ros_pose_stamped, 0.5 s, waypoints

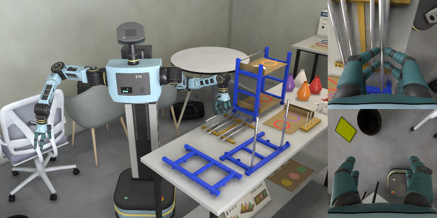R 251 -560 -6, 8 -15 -99, -100 0 -8, 112, tips 19 -66 131, 19 66 131, -19 66 131, -19 -66 131. L 32 532 80, 13 1 -99, -65 -75 -9, 6, tips 19 11 131, 19 -12 132, -19 -12 131, -19 11 131. Base. Camera 1833 323 1063, -88 -8 -47, -7 100 -4
right_pose: {position: {x: 0.2508, y: -0.5601, z: -0.0062}, orientation: {x: 0.702, y: -0.707, z: 0.081, w: 0.023}}
right_gripper: {position: 0.1117}
right_thumb: {thumb_x: 0.0186, thumb_y: -0.0659, thumb_z: 0.1311}
right_index: {index_x: 0.0186, index_y: 0.0659, index_z: 0.1311}
right_middle: {middle_x: -0.0186, middle_y: 0.0658, middle_z: 0.1312}
right_ring: {ring_x: -0.0186, ring_y: -0.0657, ring_z: 0.1312}
left_pose: {position: {x: 0.0323, y: 0.5317, z: 0.0804}, orientation: {x: -0.935, y: 0.349, z: -0.061, w: 0.028}}
left_gripper: {position: 0.0064}
left_thumb: {thumb_x: 0.0187, thumb_y: 0.0107, thumb_z: 0.1309}
left_index: {index_x: 0.0186, index_y: -0.0119, index_z: 0.1316}
left_middle: {middle_x: -0.0186, middle_y: -0.0119, middle_z: 0.1307}
left_ring: {ring_x: -0.0186, ring_y: 0.0110, ring_z: 0.1308}
base: {forward: 0.0000, left: 0.0000, turn_left: 0.000}

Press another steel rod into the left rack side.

right_pose: {position: {x: 0.2509, y: -0.5595, z: -0.0057}, orientation: {x: 0.702, y: -0.707, z: 0.081, w: 0.024}}
right_thumb: {thumb_x: 0.0186, thumb_y: -0.0658, thumb_z: 0.1312}
right_index: {index_x: 0.0186, index_y: 0.0657, index_z: 0.1312}
right_middle: {middle_x: -0.0186, middle_y: 0.0657, middle_z: 0.1312}
left_pose: {position: {x: 0.1315, y: 0.6523, z: 0.1601}, orientation: {x: -0.918, y: 0.166, z: -0.328, w: 0.147}}
left_gripper: {position: 0.0000}
left_thumb: {thumb_x: 0.0187, thumb_y: 0.0021, thumb_z: 0.1273}
left_index: {index_x: 0.0186, index_y: 0.0045, index_z: 0.1246}
left_middle: {middle_x: -0.0186, middle_y: 0.0026, middle_z: 0.1245}
left_ring: {ring_x: -0.0186, ring_y: -0.0032, ring_z: 0.1246}
